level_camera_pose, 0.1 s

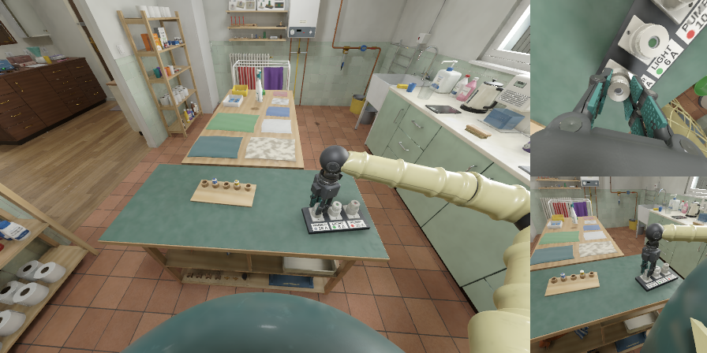R 214 563 437, 0 100 0, 35 0 -94, 30. Camera 645, 0 68 73, 100 0 0
R554641359500600500535500406030

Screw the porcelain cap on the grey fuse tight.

R554641359500600500534500406051
